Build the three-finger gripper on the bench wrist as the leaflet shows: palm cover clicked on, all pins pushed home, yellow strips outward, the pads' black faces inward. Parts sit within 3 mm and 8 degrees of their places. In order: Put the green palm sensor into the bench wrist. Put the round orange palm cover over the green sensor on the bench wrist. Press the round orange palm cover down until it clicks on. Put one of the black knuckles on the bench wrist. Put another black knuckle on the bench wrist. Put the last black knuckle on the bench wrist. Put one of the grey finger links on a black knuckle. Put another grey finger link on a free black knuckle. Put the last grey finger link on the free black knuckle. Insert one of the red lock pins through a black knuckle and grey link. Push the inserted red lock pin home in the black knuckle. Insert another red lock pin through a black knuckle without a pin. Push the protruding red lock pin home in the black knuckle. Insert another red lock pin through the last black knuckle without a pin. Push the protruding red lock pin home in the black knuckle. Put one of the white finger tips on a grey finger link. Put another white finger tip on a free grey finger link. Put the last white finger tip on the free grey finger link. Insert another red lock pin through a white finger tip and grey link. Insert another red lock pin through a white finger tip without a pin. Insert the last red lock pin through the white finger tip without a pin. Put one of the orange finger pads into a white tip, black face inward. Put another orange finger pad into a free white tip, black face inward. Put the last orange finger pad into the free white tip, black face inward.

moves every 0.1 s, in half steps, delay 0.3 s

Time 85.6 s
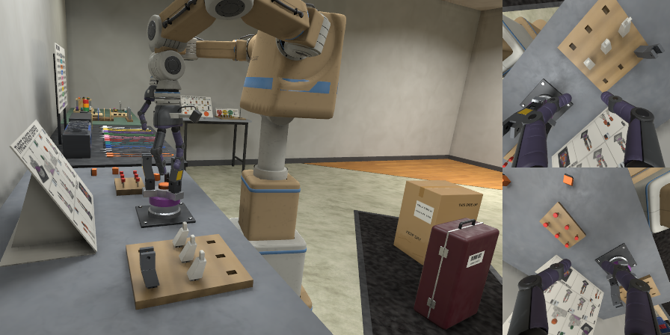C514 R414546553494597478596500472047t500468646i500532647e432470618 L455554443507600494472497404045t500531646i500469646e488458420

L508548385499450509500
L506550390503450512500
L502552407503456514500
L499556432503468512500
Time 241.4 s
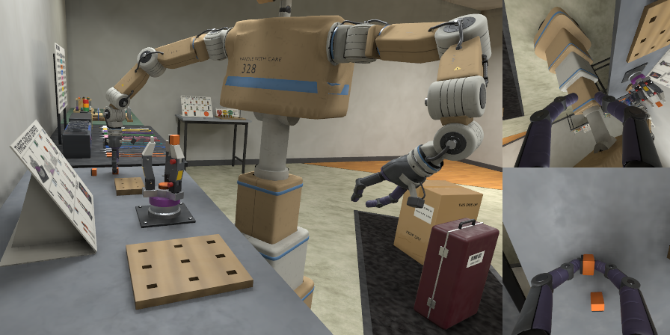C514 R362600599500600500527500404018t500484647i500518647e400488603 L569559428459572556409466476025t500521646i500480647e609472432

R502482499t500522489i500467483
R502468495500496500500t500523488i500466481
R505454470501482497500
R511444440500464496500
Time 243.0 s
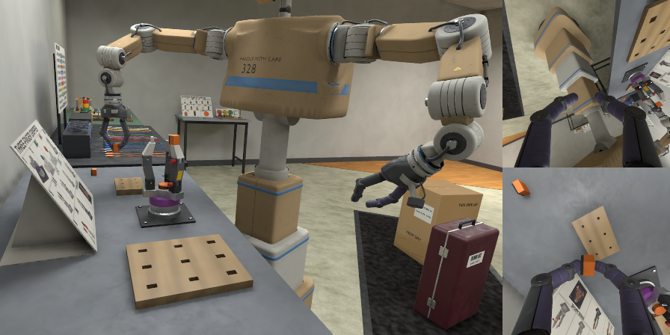C514 R384563548504600500600496498014t500486645i500517646e395466593 L569559428459572556409466476025t500521646i500480647e609472432

R591442436498428501500e508460428
R596442438496426501500e515456423
R601442441498430501500e521456418
R606442443498432501500e532454412
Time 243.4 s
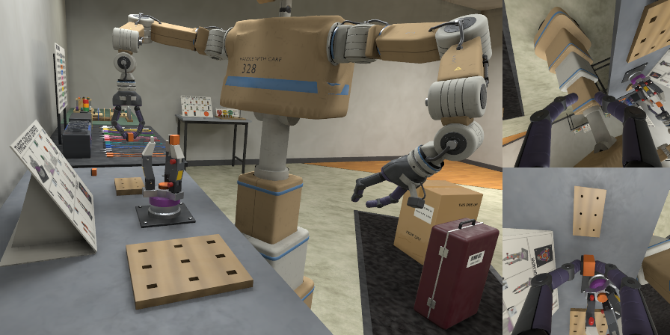C514 R401549532504600500586497552014t500486645i500517646e395459583 L569559428459572556409466476025t500521646i500480647e609472432

R606448443498434501500e541456408
R600460443499440503500e550456409
R586478445499452503500
R566494448500464500500
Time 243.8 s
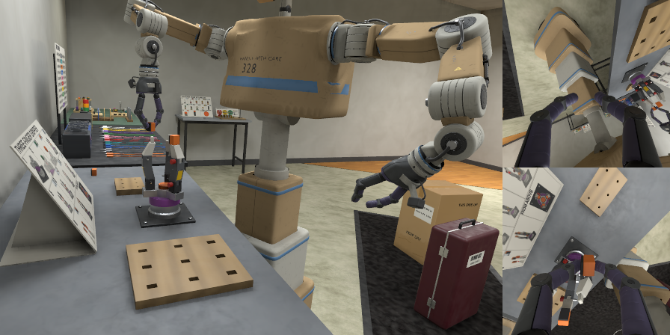C514 R423537519501600500547500588014t500486645i500517646e400448565 L569559427458572556409466476025t500521646i500480647e609472432

R537508464500474500500
R516514481498484501500
R502510495
hold
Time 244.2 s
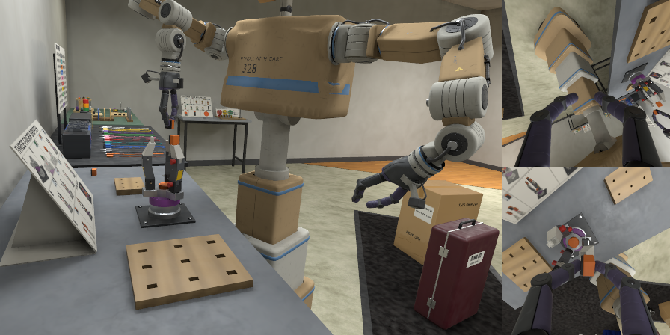C514 R440534506499600500514500599014t500486645i500517646e410442547 L569560427458572556409466476025t500521646i500480647e609472432

hold
hold
hold
hold
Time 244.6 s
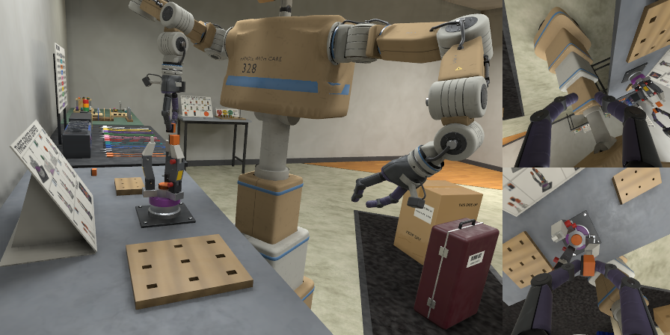C514 R441536504499600499510501600014t500486645i500517646e412444543 L569559427458572556409466476025t500521646i500480647e609472432

R498498505
R498498507
R498498507500498500500
hold
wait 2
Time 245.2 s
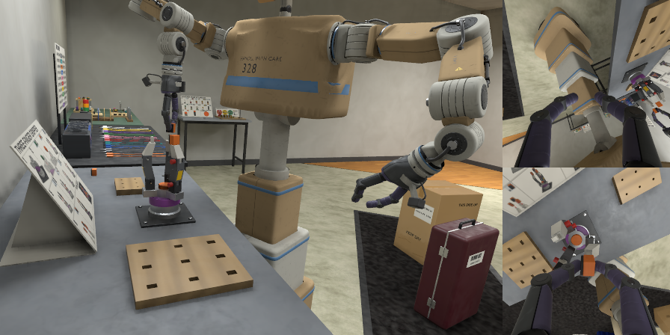C514 R441536504499600499510501599014t500486645i500517646e412444543 L569559427458572556409466476025t500521646i500480647e609472432

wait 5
R499504503502500499500
R498508501503500497500
R499508503
R498508505
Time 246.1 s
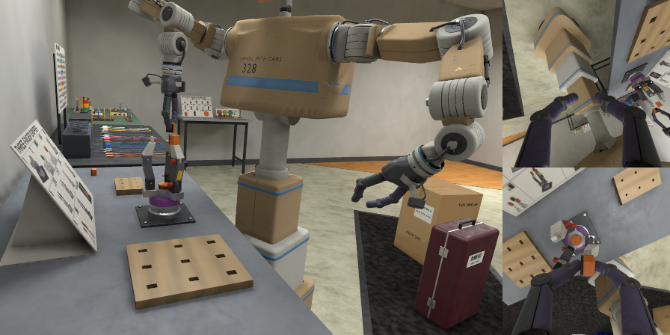C514 R441536504499600500509500600014t500486645i500517646e412444543 L569559427458572556409466476025t500521646i500480647e609472432

R500510504
R501510504
hold
hold
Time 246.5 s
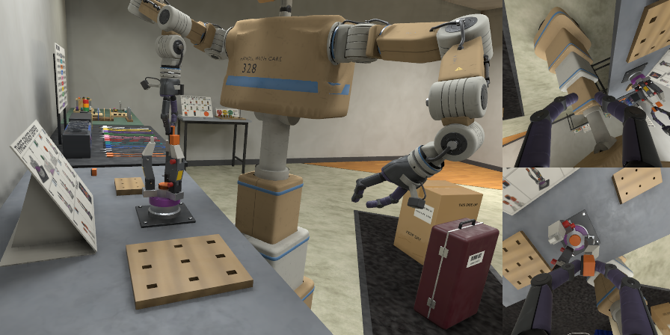C514 R440539504501600501509499600014t500486645i500517646e412445543 L569559427458572556409466476025t500521646i500480647e609472432

R500498504
hold
Rt500522489i500465480
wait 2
R499504503
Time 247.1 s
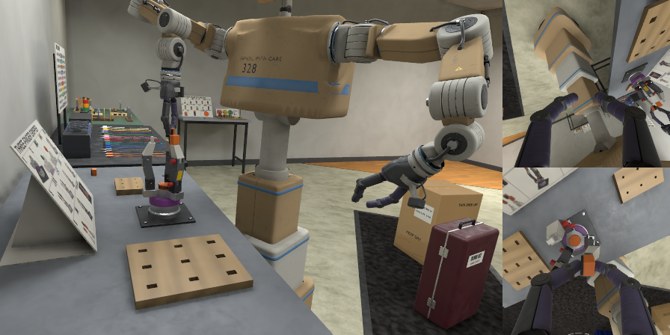C514 R440540504501600501509499600014t500486645i500517646e411447542 L569559427458572556409466476025t500521646i500480647e609472432

R499512503498502501500
R500512504
R500508504
hold
R500500504
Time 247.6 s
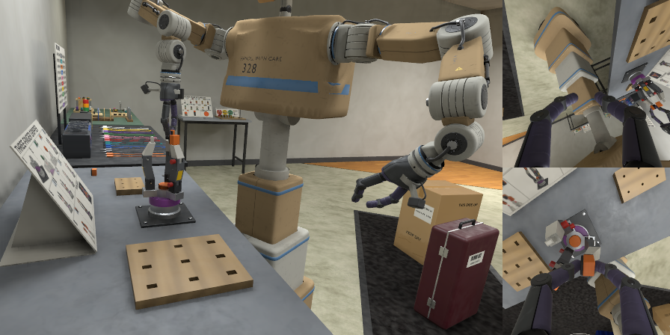C514 R440542504500600500510500599014t500486645i500517646e411448542 L569560427458572556409466476025t500521646i500480647e609472432

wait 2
Rt500512495i500481492
R498498505t500501500i500499500
Rt500498500i500502500
Rt500496500i500504500
Rt500488500i500510500
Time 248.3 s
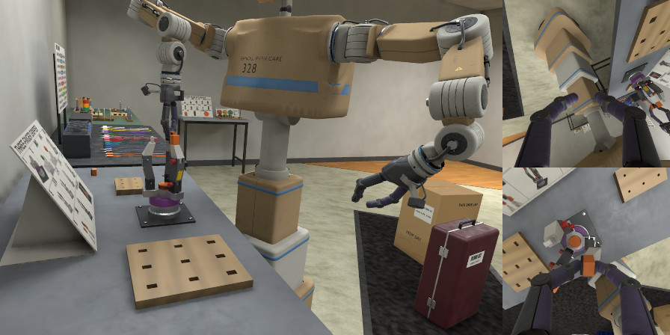C514 R440542504500600500510500599015t500485645i500517646e411448542 L569559427458572556409466476025t500521646i500480647e609472432

Rt500484500i500513500
Rt500490500i500508500
Ri500503500
hold
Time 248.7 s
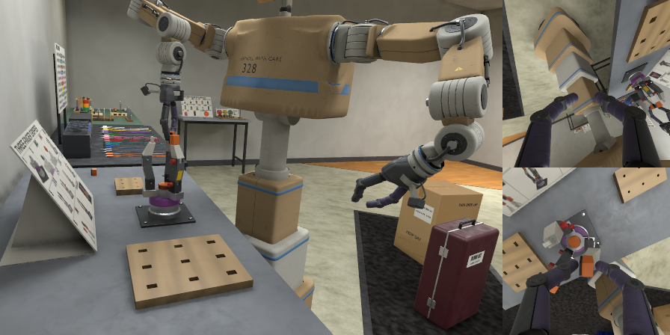C514 R440543505500600500510500599031t500477646i500524646e411448542 L569559427458572556409466476025t500521646i500480647e609472432

hold
R500490504
R501474502
R493466505499504498500
R481468512500510500500
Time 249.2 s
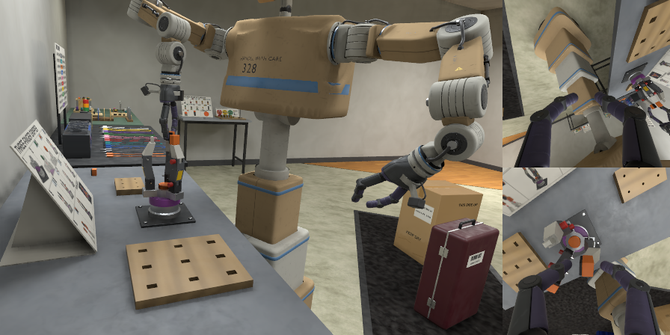C514 R440542505500600500510500599044t500470646i500530646e411448542 L569559427458572556409466476025t500521646i500480647e609472432

R458482523501522502500
R430502536501538502500e471502546
R410518551501550502500e460512563
R402526562500556504500
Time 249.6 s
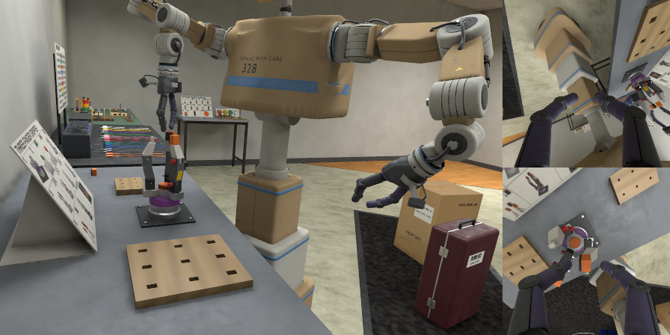C514 R437536506500600500516500599044t500470646i500530646e410445545 L569559427458572556409466476025t500521646i500480647e609472432

R401528569500562506500
R401528571498566507500
R402528573497570508500
R407530574497570508500
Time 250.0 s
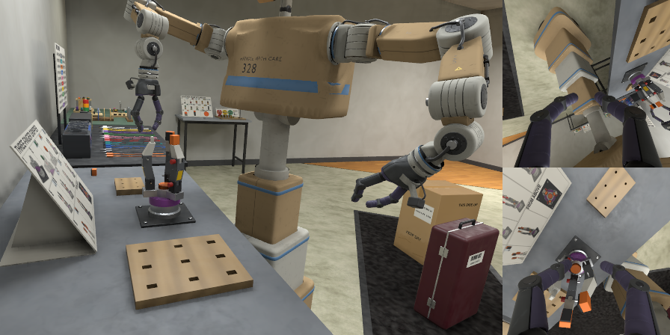C514 R418541517498600501552500586044t500470646i500530646e402447559 L569559427458572556409466476025t500521646i500480647e609472432

R405532576497570508500e487526572
R408534577495570509500e493524569
R414532577492568507500e498528570
R417532578492570507500
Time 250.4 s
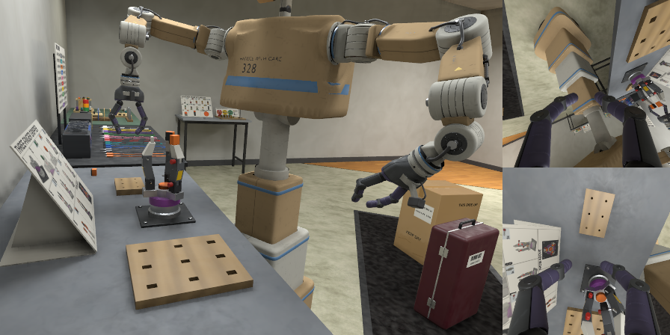C514 R397548533494600501588505547044t500470646i500530646e396454578 L569559427458572556409466476025t500521646i500480647e609472432

R419532577490568508500
R418532582488568509500
R418536586487568510500
R419544588486568508500
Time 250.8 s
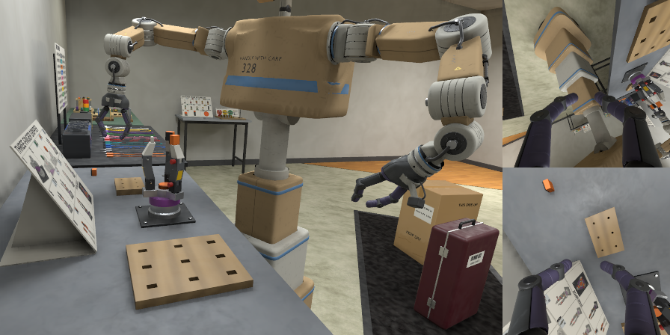C514 R378555550490599500599510496044t500470646i500530646e395460594 L569559428458572556409466476025t500521646i500480647e609472432

R424552586486566508500
R429558588484564508500
R438568583481560507500
R449580572481556507500
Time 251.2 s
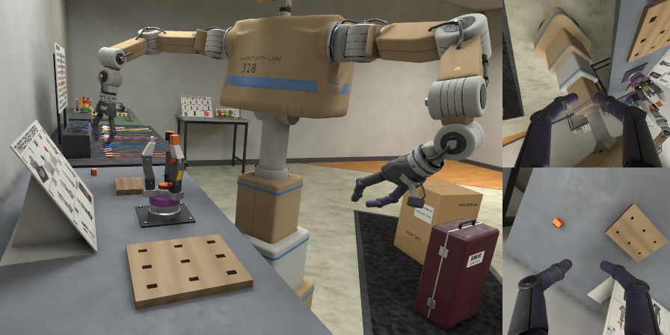C514 R361565569484599497584512447044t500470646i500530646e398467607 L569559428458572556409466476025t500521646i500480647e609472432

R462582551483548507500
R475576534485538506500
R487560516489526504500
R495542504493516503500
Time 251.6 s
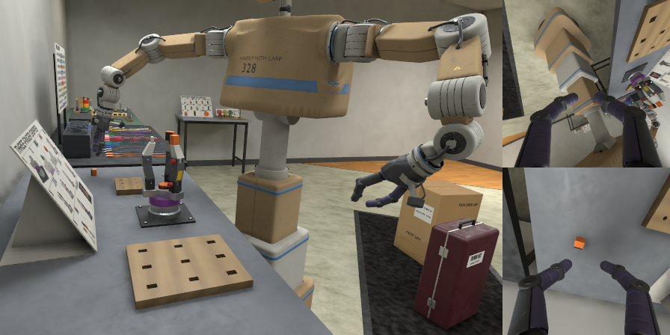C514 R348581586478597494552507415044t500470646i500530646e399474610 L569559428459572556409466476025t500521646i500480647e609472432

R501522497494506502500
hold
hold
R504498499500500500500
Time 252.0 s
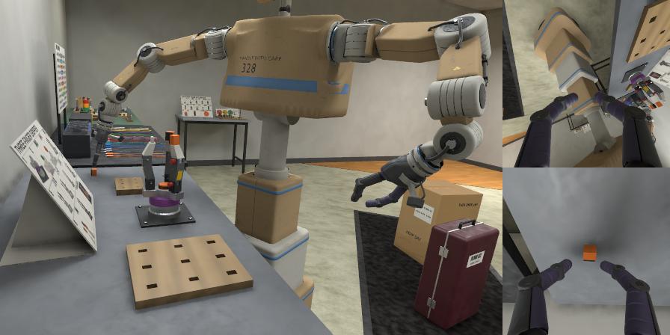C514 R345593589475596492536501407044t500470646i500530646e399483605 L569559428459572556409466476025t500521646i500480647e609472432

R502498499
hold
hold
hold
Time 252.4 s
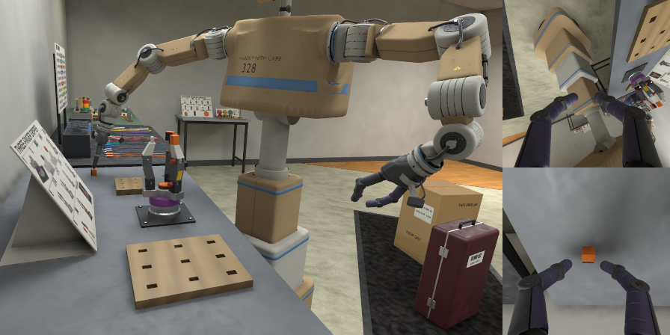C514 R345594589475596491536501407044t500470646i500530646e399484604 L569559428459572556409466476025t500521646i500480647e609472432

hold
R504496499
R506496498
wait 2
R500512500499502498500
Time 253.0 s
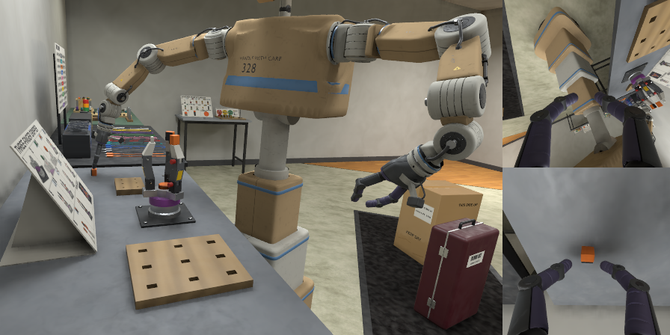C514 R345594588475596491536501407044t500470646i500530646e399484604 L569559428459572556409466476025t500521646i500480647e609472432

R499528498
R501532497
R501526497
R500514500
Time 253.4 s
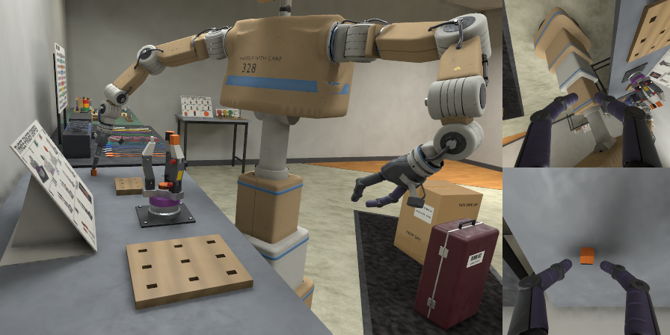C514 R345596588476597491535500406044t500470646i500530646e399485603 L569559428458572556409466476025t500521646i500480647e609472432

hold
hold
hold
Rt500511500i500489500
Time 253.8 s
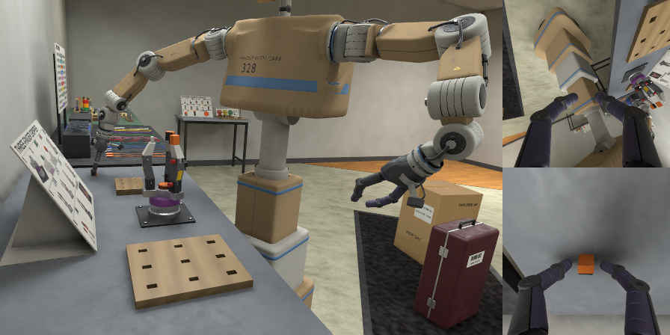C514 R345601588476597491535500406044t500470646i500530646e400491599 L569559428459572556409466476025t500521646i500480647e609472432

R502496499
Rt500512500i500489500
R501496502t500505500i500496500
Rt500507498i500489497
Rt500517492i500474488
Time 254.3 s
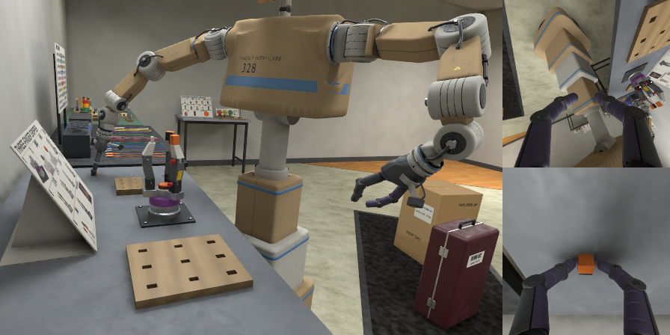C514 R345601587475597491535500406028t500478646i500523646e400491599 L569559428459572556409466476025t500521646i500480647e609472432

Rt500526486i500461478
Rt500527485i500461476
R503490501t500527486i500460477
R503476501
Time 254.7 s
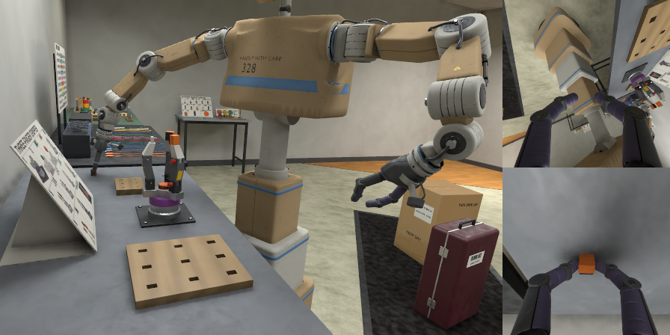C514 R344601588475597491535500406019t500483646i500518646e400491599 L569559428459572556409466476025t500521646i500480647e609472432

R506458493504492499500i500460476
R515438477509476494500
R532426457511460489500
R551422439513446484500
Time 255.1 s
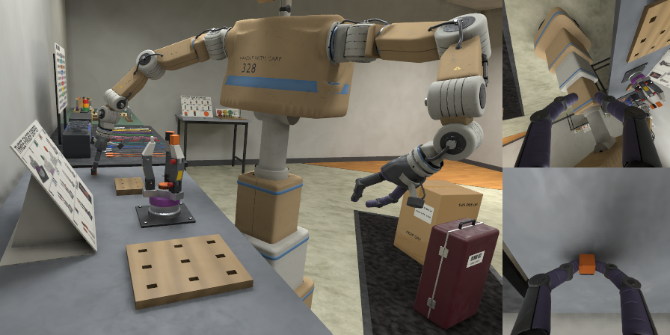C514 R345599587475597491535500406017t500484645i500518646e400489600 L569559428459572556409466476025t500521646i500480647e609472432

R560424429515438483500
R561430426514434481500
R562434424512432480500
R563442426508432482500
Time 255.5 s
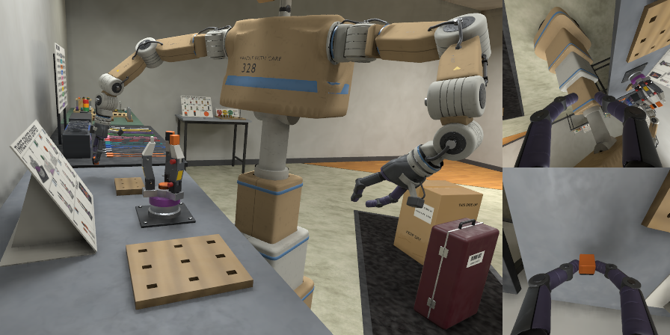C514 R351585579484598493559504420017t500484645i500518646e398477603 L569559428459572556409466476025t500521646i500480647e609472432

R561446426506430483500
R561448431504432483500e491482445
R562448433502432484500e496486446
R560452435500432485500e497486443
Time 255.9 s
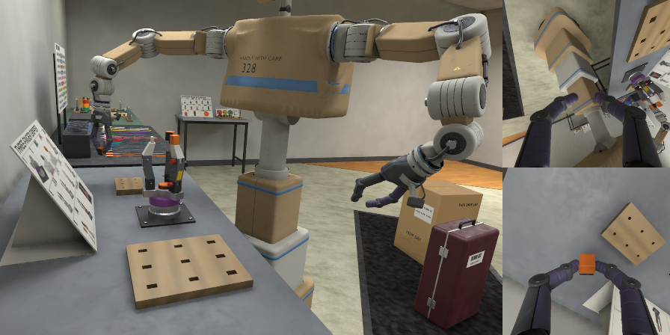C514 R364571563499600497591500458017t500484645i500518646e396469597 L569559428459572556409466476025t500521646i500480647e609472432

R562456434498432484500e499482438
R563456432496430484500e503474432
R564456434494430485500e506470433
R563458436492432486500e509474436
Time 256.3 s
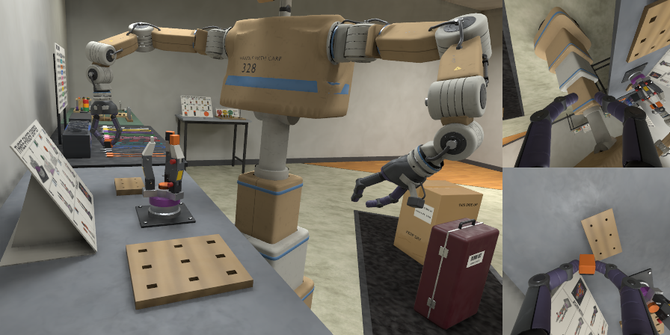C514 R376560548510599501599490508017t500484645i500518646e394465587 L569559428459572556409466476025t500521646i500480647e609472432

R564460438490432487500e514474437
R566462437489434487500e518472437
R568462439487434488500e521476438
R569462440487434490500
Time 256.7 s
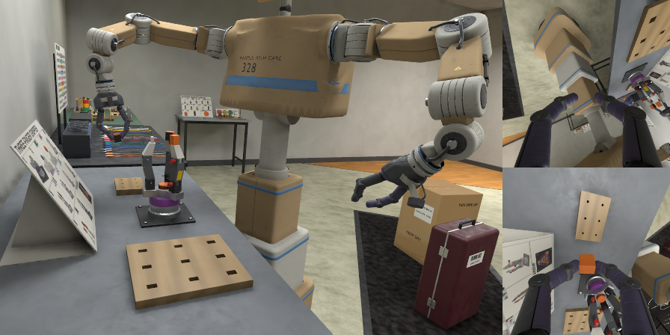C514 R390551533519598504580482557017t500484645i500518646e395459574 L569559427458572556409466476025t500521646i500480647e609472432

R570462438486432491500
R574462436486432491500
R576464436484434493500
R579466432484436493500
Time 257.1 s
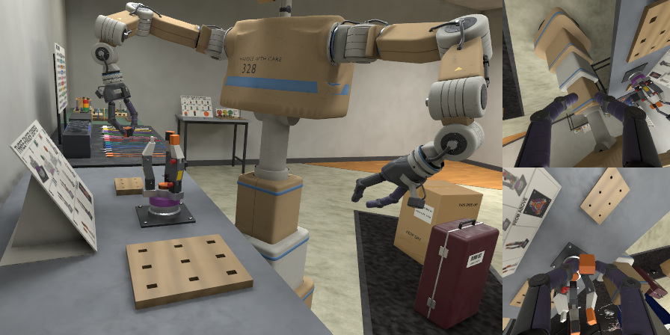C514 R404544518524597507540483590017t500484645i500518646e399453562 L569559427459572556409466476025t500521646i500480647e609472432

R575472434487440494500
R565484442488450496500
R547496456490464497500
R526506474495478498500
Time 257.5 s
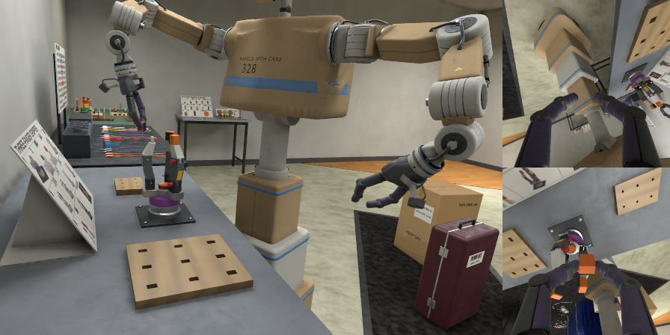C514 R420536503525596509490493599017t500484645i500518646e407448548 L569559427459572556409466476025t500521646i500480647e609472432

R511508489497490497500
R504502499497496499500
hold
hold
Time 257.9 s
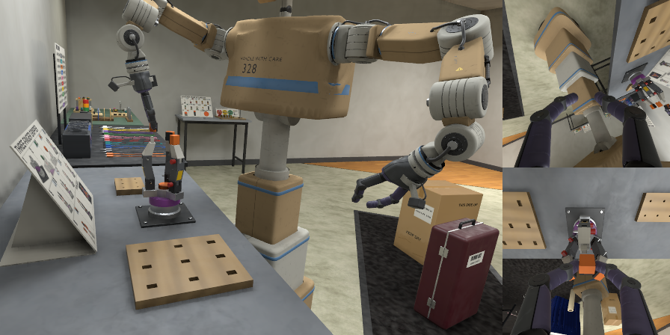C514 R431535492524597511461499592017t500484645i500518646e416447537 L569560427458572556409466476025t500521646i500480647e609472433

hold
hold
hold
R497498508
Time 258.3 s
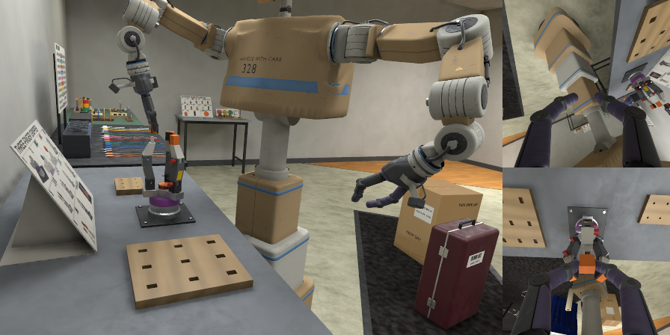C514 R431536491524597510460500591017t500484645i500518646e416447537 L569559427458572556409466476025t500521646i500480647e609472433

hold
hold
R500498504
hold
hold
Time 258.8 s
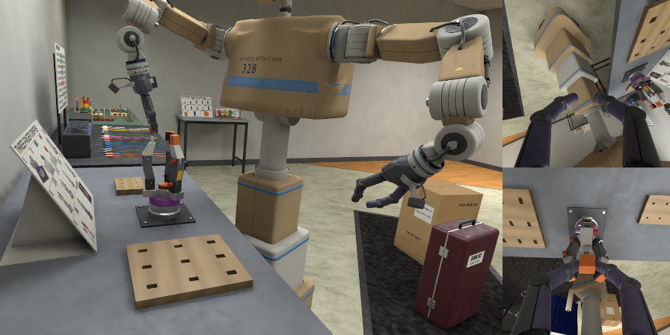C514 R431536491524597510460500592017t500484645i500518646e416447537 L569559427458572556409466476025t500521646i500480647e609472433

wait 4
R500506500503498501500
R499512498503496503500
R500514500503498503500
R501512504
R500510506
R500508504
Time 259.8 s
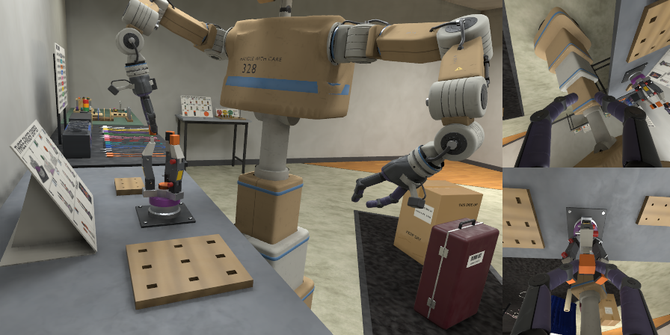C514 R431537491523597512458499591017t500484645i500518646e417448535 L569559427458572556409466476025t500521646i500480647e609472433

R500504504
hold
hold
hold
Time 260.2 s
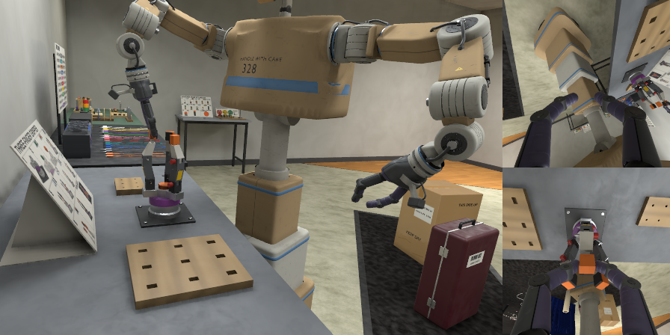C514 R431540491522597513458497591017t500484645i500518646e418450534 L569559427458572556409466476025t500521646i500480647e609472433

R500498504
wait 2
R500506504501500497500
R498514505500500496500
R498512505
R500508504
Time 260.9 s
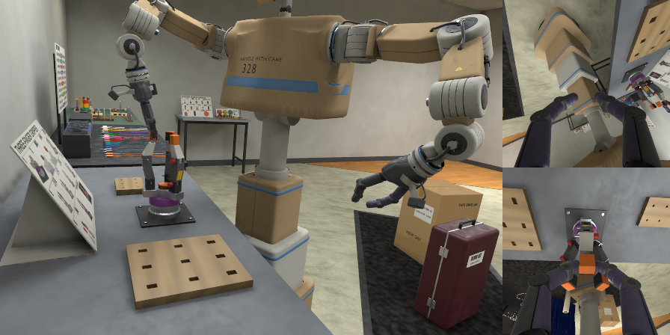C514 R431541491523597513458498591017t500484645i500518646e418450534 L569559427458572556409466476025t500521646i500480647e609472433

hold
hold
hold
Rt500520491i500468483
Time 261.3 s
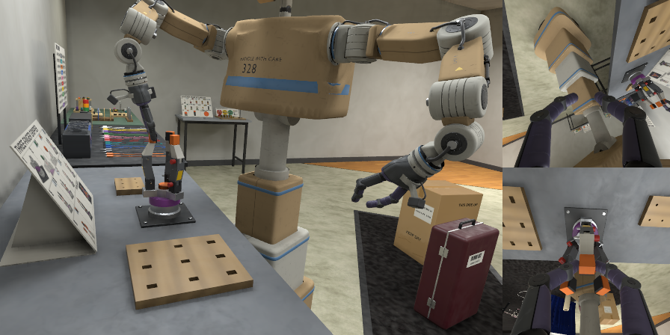C514 R431543491524596513458498591017t500484645i500518646e417452534 L569559427458572556409466476025t500521646i500480647e609472433

Rt500507498i500488496
R500500504t500499500i500501500
Rt500497500i500503500
Rt500495500i500504500
Rt500488500i500510500
hold
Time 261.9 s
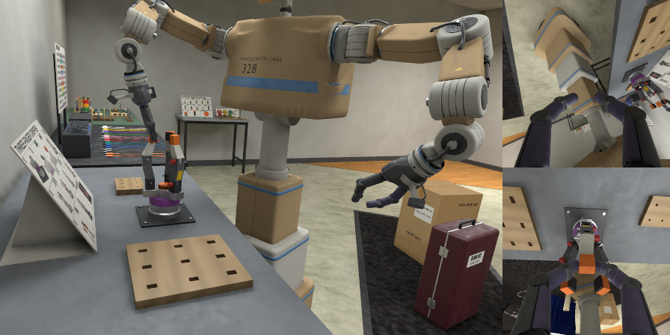C514 R430543491524596513458498591021t500482645i500519646e418452533 L569560427458572556409466476025t500521646i500480647e609472432

Rt500493501
hold
hold
R500496504i500500501
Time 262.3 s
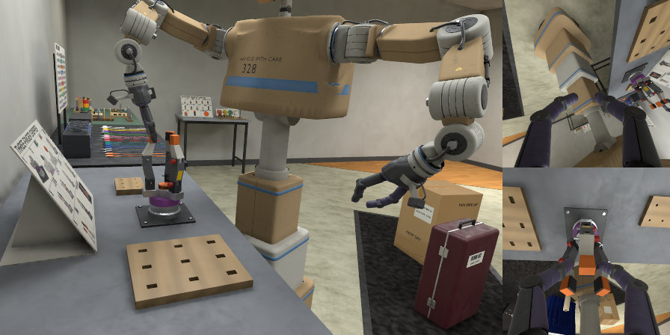C514 R430543491524596513458498591041t500471645i500528646e417452533 L569559427458572556409466476025t500521646i500480647e609472433

R499482503
R499462503501500502500
R506438510507506508500
R515420522514512514500
R527406541513508510500e522430513
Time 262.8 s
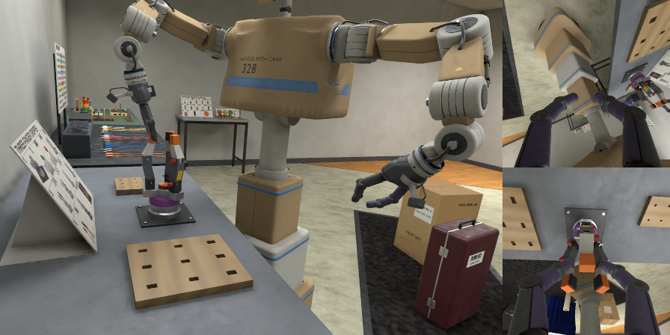C514 R430541491524596513458498591044t500470646i500530647e418451534 L569559427458572556409466476025t500521646i500480647e609472433

R535400557503502501500e502420542
R532410558495496493500e486430563
R525426552491492488500e481452561
R520450533493492488500
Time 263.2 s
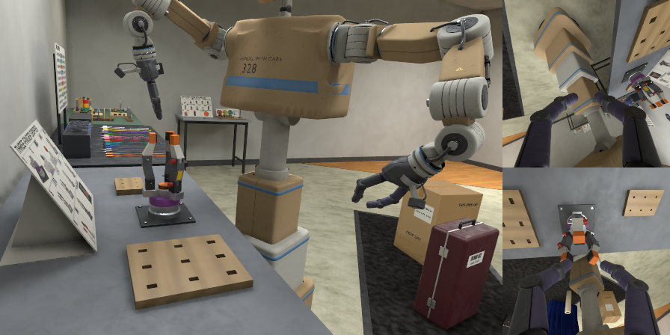C514 R434523496518597518464489592043t500470646i500530647e421439535 L569560427458572556409466476025t500521646i500480647e609472433

R514468518496494491500
R509484507
hold
hold
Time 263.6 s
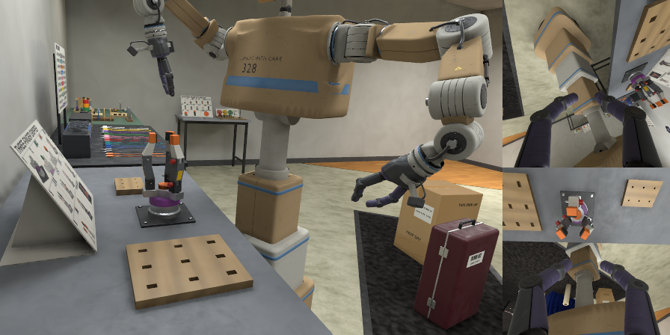C514 R440509504523596513459497591043t500470646i500530647e417428549 L569559428458572556409466476025t500521646i500480647e609472432

hold
hold
hold
R500498504
